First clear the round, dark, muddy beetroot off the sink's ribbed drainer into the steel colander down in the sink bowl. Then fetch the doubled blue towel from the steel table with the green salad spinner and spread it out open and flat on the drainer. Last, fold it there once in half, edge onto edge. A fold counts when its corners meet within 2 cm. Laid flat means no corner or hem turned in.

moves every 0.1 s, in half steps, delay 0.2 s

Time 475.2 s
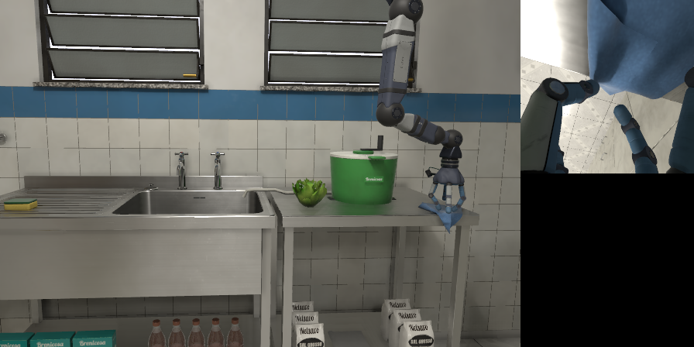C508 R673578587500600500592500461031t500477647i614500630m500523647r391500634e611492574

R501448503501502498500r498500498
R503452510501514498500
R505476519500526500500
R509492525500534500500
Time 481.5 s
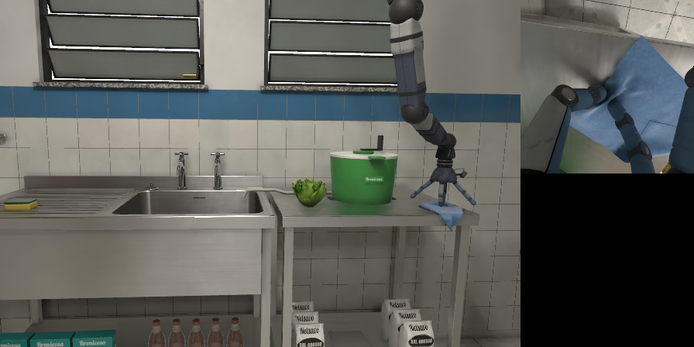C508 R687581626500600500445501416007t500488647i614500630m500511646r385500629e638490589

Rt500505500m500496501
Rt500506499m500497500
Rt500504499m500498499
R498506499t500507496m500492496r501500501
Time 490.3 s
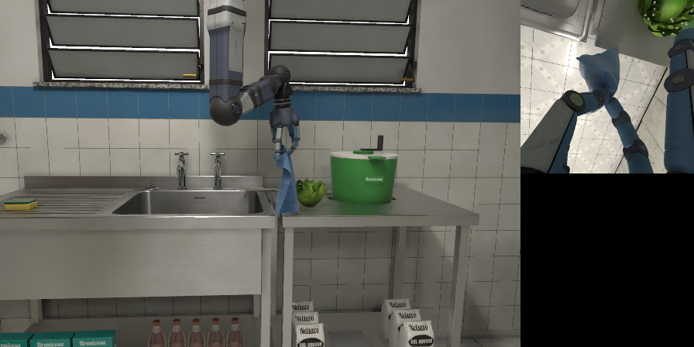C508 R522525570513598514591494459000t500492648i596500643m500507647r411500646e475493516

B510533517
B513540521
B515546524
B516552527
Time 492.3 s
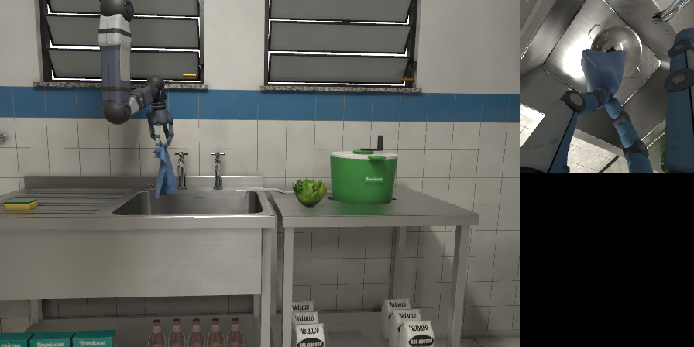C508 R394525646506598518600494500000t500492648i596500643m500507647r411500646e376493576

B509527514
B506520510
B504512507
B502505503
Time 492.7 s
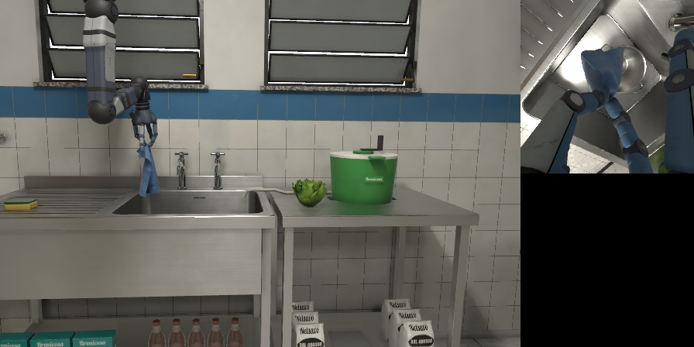C508 R377525651505598518600494505000t500492648i596500643m500507647r411500646e361493581

hold
hold
hold
hold
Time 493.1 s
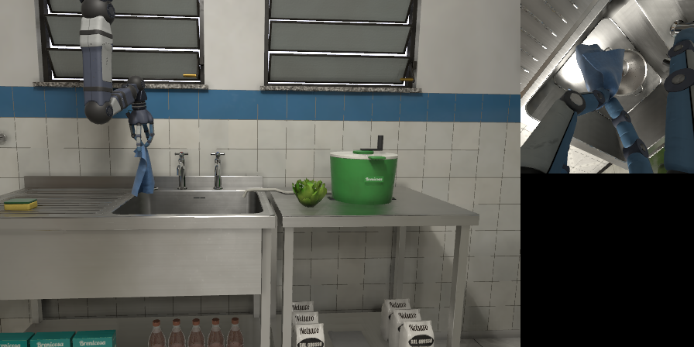C508 R375525652505598518600494506000t500492648i596500643m500507647r411500646e357493582

hold
hold
R493530501493500501500
R485562505485500505500
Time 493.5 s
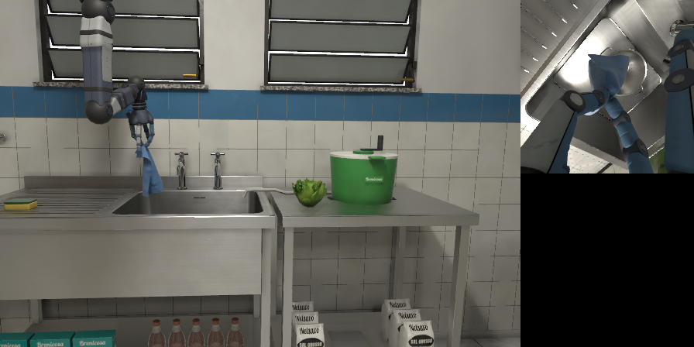C508 R375525652505598518600494506000t500492648i596500643m500507647r411500646e357493582

R478578506482498506500
R472578506482498506500
R458572502483500504500
R443560502488500502500
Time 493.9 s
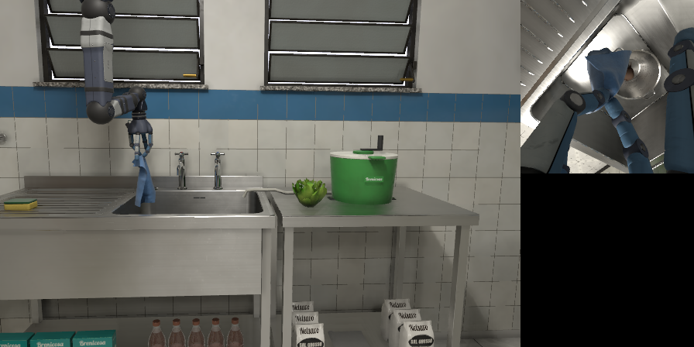C508 R371538653502600508600498507000t500492648i596500643m500507647r411500646e358493584

R427540498493500501500
R419522497
R415510497
R412506494
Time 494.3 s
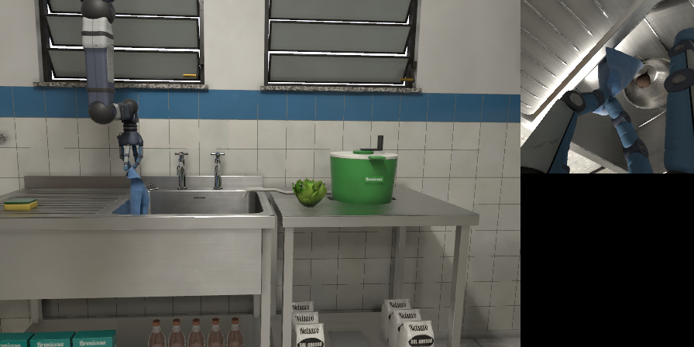C508 R358549653501600499600499507000t500492648i596500643m500507647r411500646e359493586

R411504496
R411504496
R411504496
R411504496
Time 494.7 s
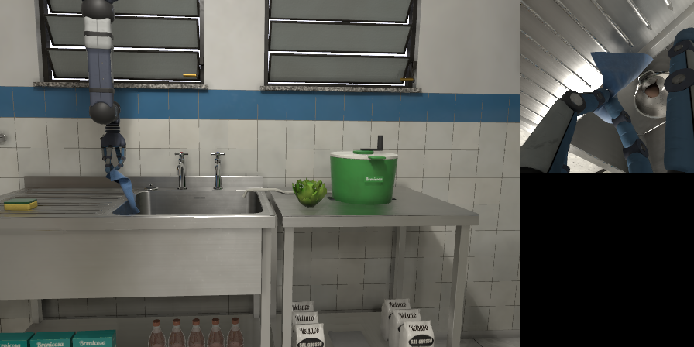C508 R339551652501600500600499507000t500492648i596500643m500507647r411500646e359493588

R410506498
R411508496
R412512494
R414516495
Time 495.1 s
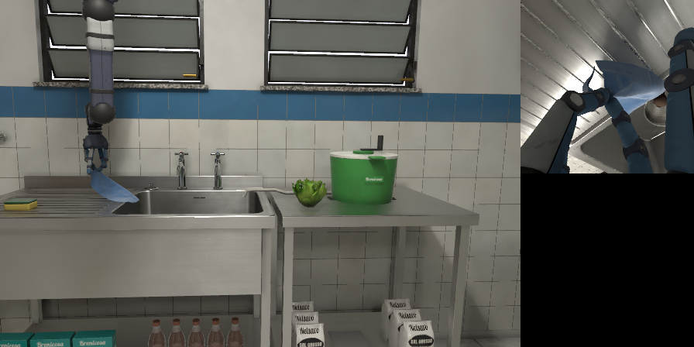C508 R320553651501600500600499507000t500492648i596500643m500507647r411500646e355493593

R415520496
R420524495
R431524495
R443520496
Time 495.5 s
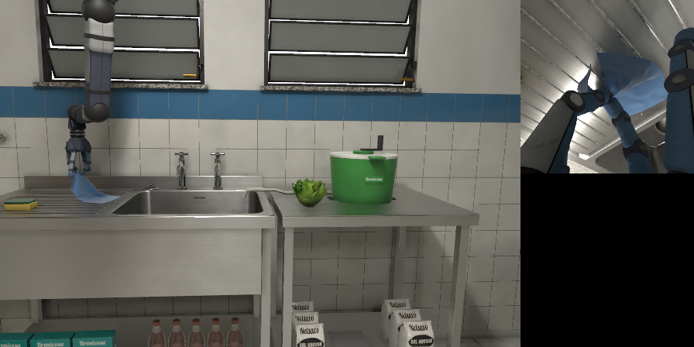C508 R302557650501600500600499506000t500492648i596500643m500507647r411500646e348491600

R467512497
hold
hold
hold
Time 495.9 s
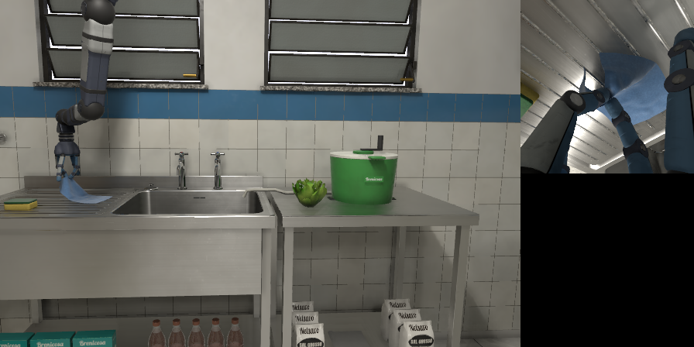C508 R292560649500600500600500507000t500492648i596500643m500507647r411500646e341489604

hold
hold
hold
hold
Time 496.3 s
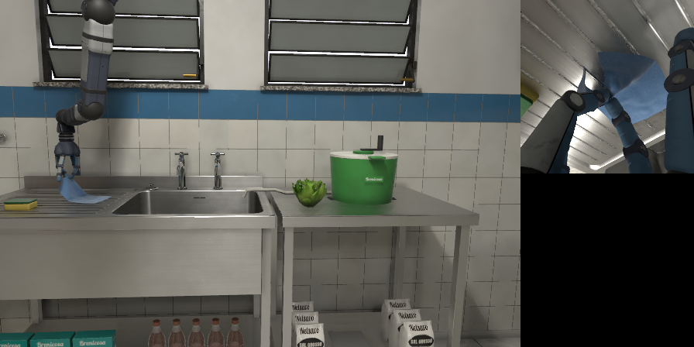C508 R292560649500600500600500507000t500492648i596500643m500507647r411500646e341489604

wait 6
R503516499500502500500
R507530499502504501500
R509538499502504501500
R507538499500504500500
R506534500500504500500
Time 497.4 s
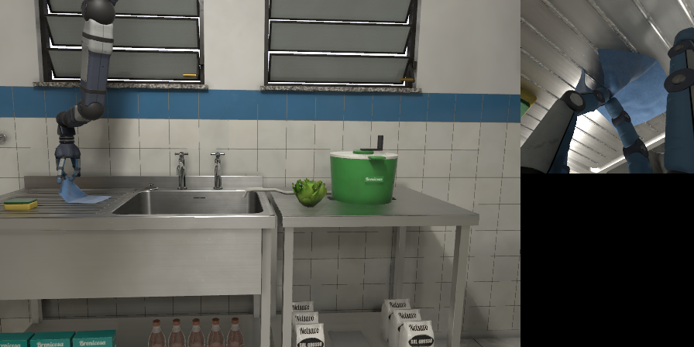C508 R293563649500600500600500505000t500492648i596500643m500507647r411500646e341490604

R507530499500504500500
R503520499
R500506500
hold
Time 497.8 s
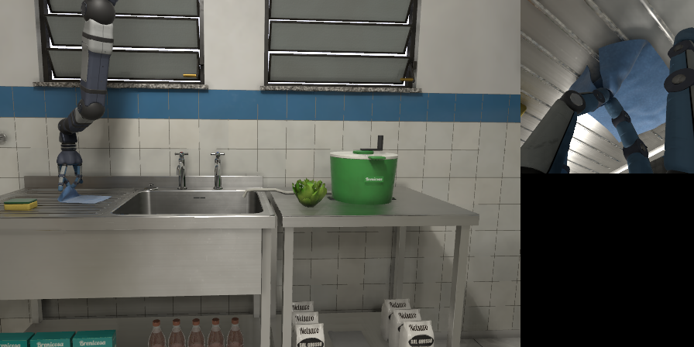C508 R295571649500600500600500502000t500492648i596500643m500507647r411500646e341489604

hold
hold
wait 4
R496512500500504500500
R491522501499506502500
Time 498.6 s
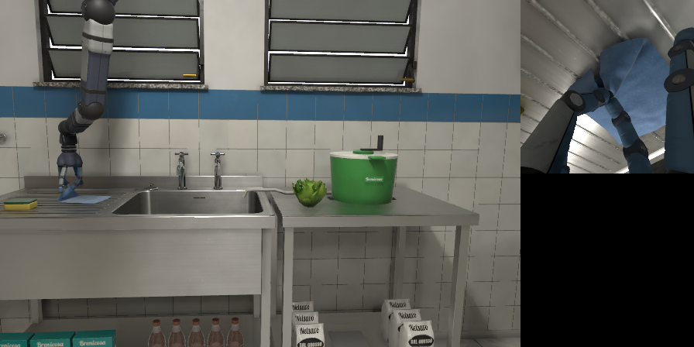C508 R295572649500600500600500502000t500492648i596500643m500507647r411500646e341489604

R487522501499506502500
R484520502500506500500
R480518501500504500500
R480514501
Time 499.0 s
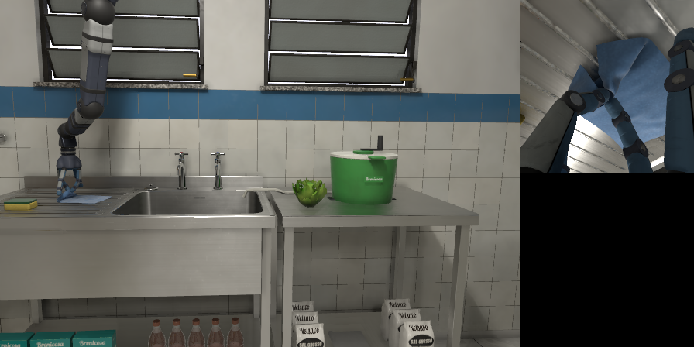C508 R293575649500600500600500499000t500492648i596500643m500507647r411500646e339488606

R489508500500502500500
hold
hold
hold
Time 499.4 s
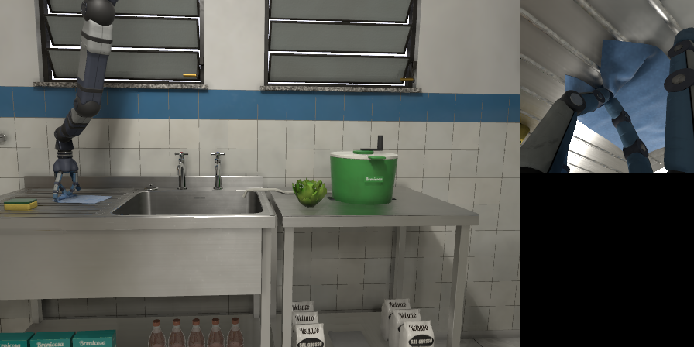C508 R290578649500600500600500496000t500492648i596500643m500507647r411500646e335487609

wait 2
R488504502
R477506504500502500500
R472504504
R475506503500502500500
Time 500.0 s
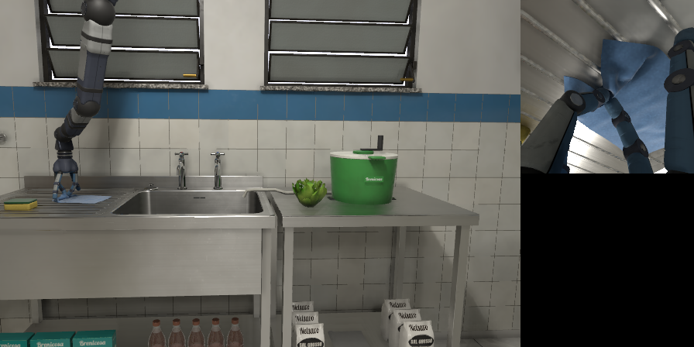C508 R288579649500600500600500496000t500492648i596500643m500507647r411500646e332485610

R473506502500502500500
R472502504
R473502502500502500500
R476504501
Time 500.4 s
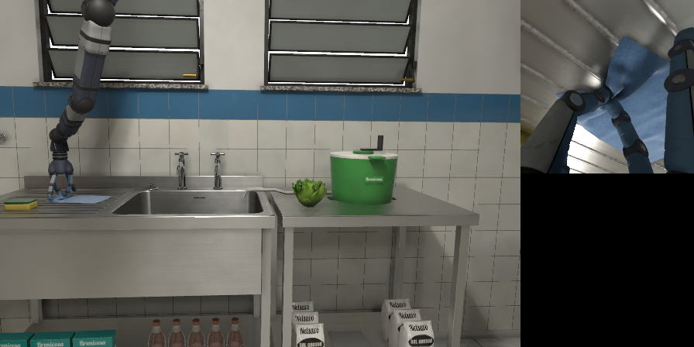C508 R283580650500600500600500495000t500492648i596500643m500507647r411500646e327483613

R485502500500502500500
hold
hold
hold
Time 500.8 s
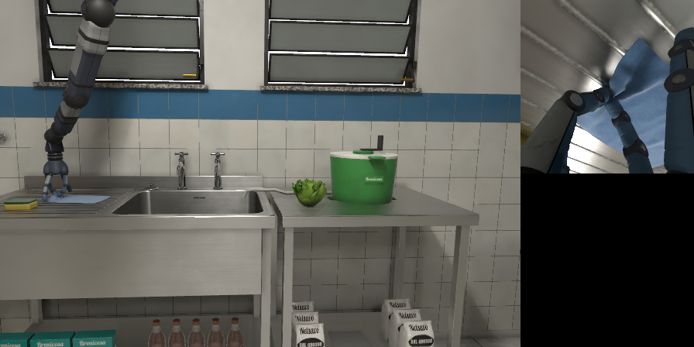C508 R278581650500600500600500493000t500492648i596500643m500507647r411500646e321478617

Rt500508495i506500496m500489494r497500498
Rt500499497i507500496m500499497r488500493
Rt500489499i513500491m500511499r483500490
Rt500487499i517500487m500515500r481500489
Rt500487500i513500490m500516501r484500489
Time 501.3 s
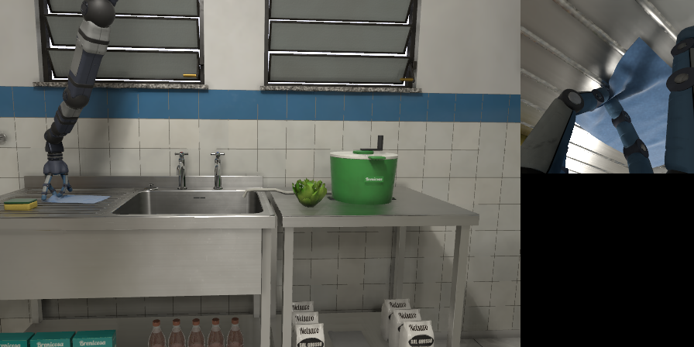C508 R279581650500600500600500493000t500491647i599500641m500507646r405500642e321478617

Rt500494500i508500493m500509501
Rr495500495
hold
Ri503500497
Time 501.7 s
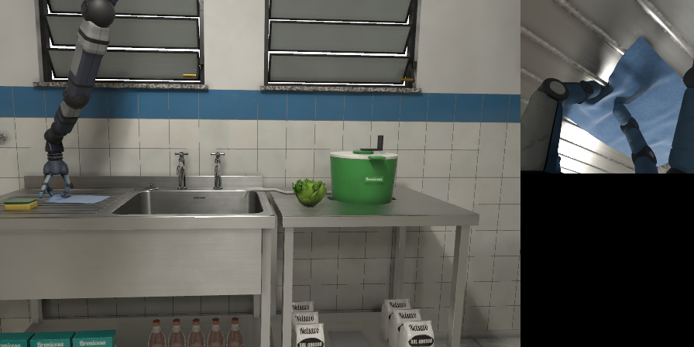C508 R279581650500600500600500493028t500478646i613500631m500522646r387500631e321478617

hold
Rr499500500
hold
R499488502
R499464502
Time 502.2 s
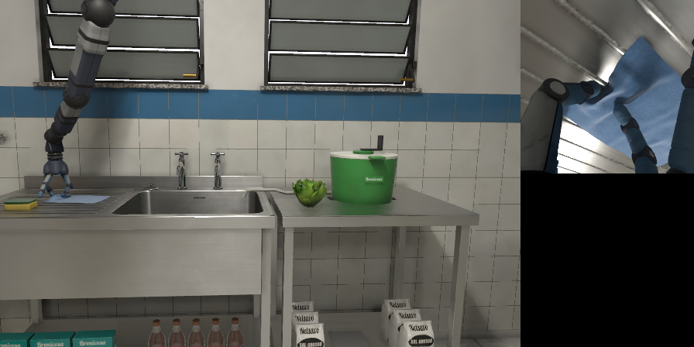C508 R279581650500600500600500493028t500478646i612500631m500522646r385500628e321478617

R509450499
R523450496
R538462496500500500500
R554478496500498500500
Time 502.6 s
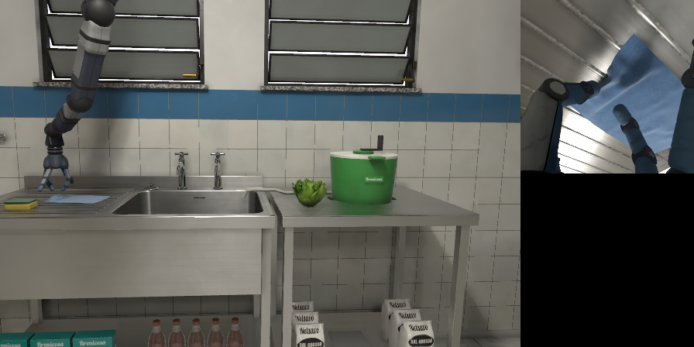C508 R280572650500600500600500493028t500478646i612500631m500522646r385500629e329484611

R562490497
R562496495
R558498496
R555498497500498500500
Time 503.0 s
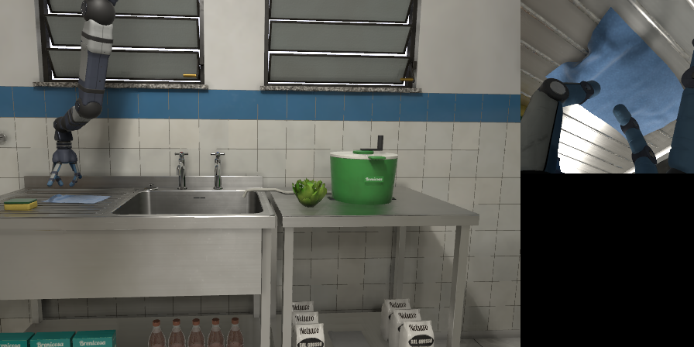C508 R291568650499600500600501494028t500478646i612500631m500522646r385500629e338488606

R542498498
hold
hold
hold
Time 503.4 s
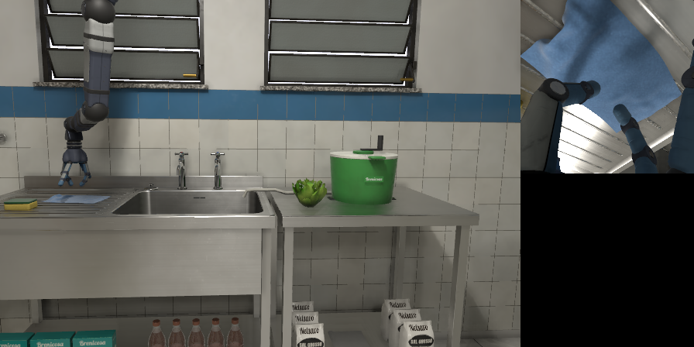C508 R301568649499600500600501495028t500478646i612500631m500522646r385500629e346491601

B500504500
B501516500
B502529500
B502536500
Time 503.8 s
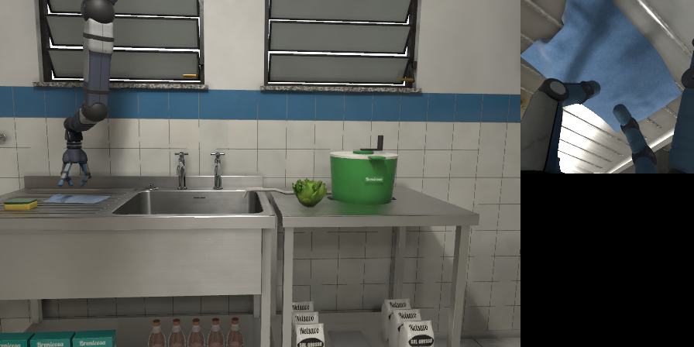C508 R300568649499600500600501495028t500478646i612500631m500522646r385500629e345491601

B502531500
B501516500
hold
hold
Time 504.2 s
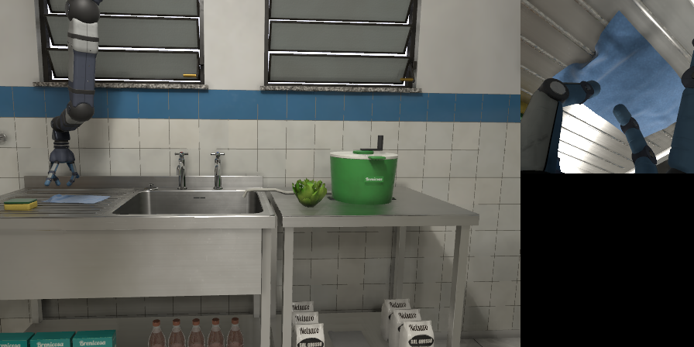C508 R286568649499600500600501495028t500478646i612500631m500522646r385500629e333491601

hold
hold
hold
hold
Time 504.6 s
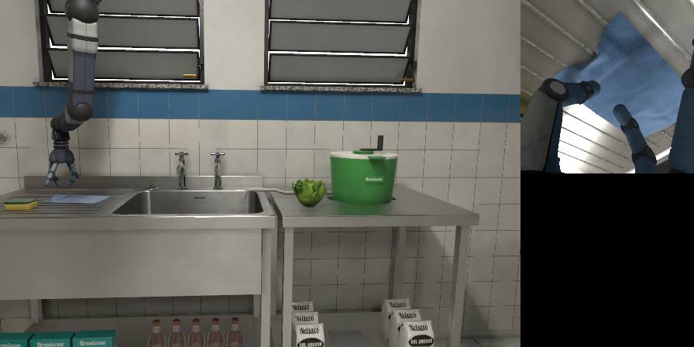C508 R287568649499600500600501495028t500478646i612500631m500522646r385500629e332491601

R496500500500488500500t500496500m500504500
R491502501501474498500t500493500m500507500
R489504500501466498500t500490500m500510500
R489504500500464500500t500489500m500511500
R489502500500462500500m500509500
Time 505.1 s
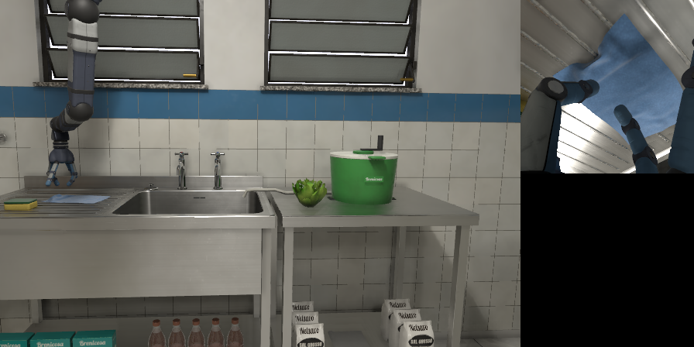C508 R286568649500600500600500504034t500475646i612500631m500525646r385500629e331491601

R487502501500462500500
R487504499500460500500
R489504500500460500500
R489504500500462500500
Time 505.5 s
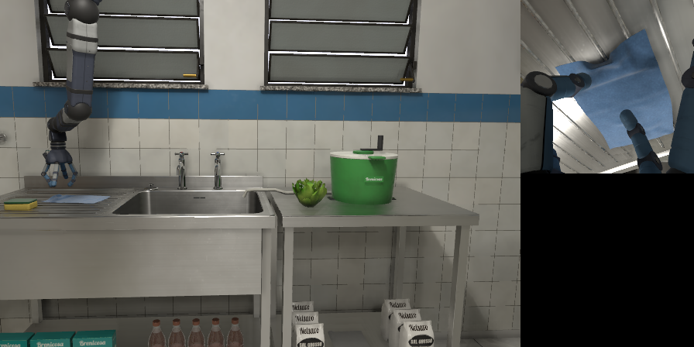C508 R283569649500600500595500531055t500464646i612500631m500535646r385500629e329490602

R488502502500462500500
R488502502500460500500
R487504499500462500500
R487504499500462500500
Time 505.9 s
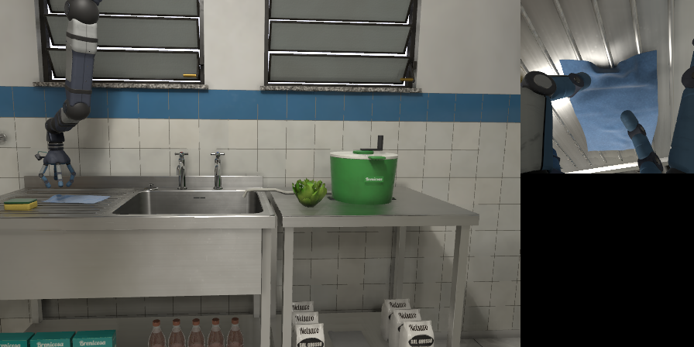C508 R281570649500600500582500557057t500464646i612500631m500536646r385500629e327490604

R489504500500462500500
R488502502500460500500
R489502500500460500500
R487504499500462500500
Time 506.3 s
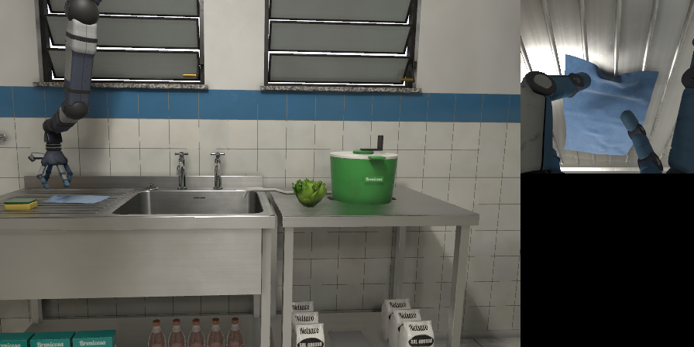C508 R278570649500600500562500578057t500464646i612500631m500536646r385500629e325489605

R489504500500462500500
R488502502500462500500
R489502500500466500500
R492502499500478500500
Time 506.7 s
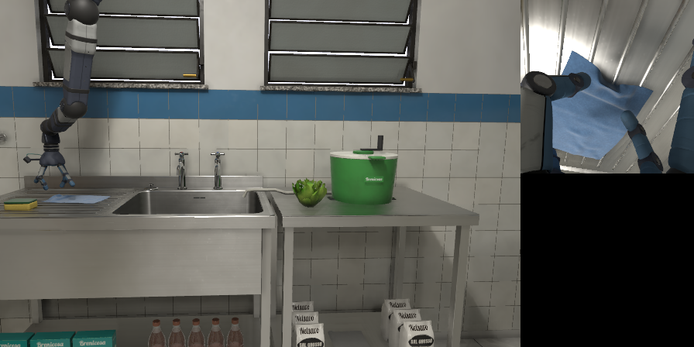C508 R276571649500600500537500593057t500464646i612500631m500536646r385500629e323488606

hold
hold
hold
R501524503
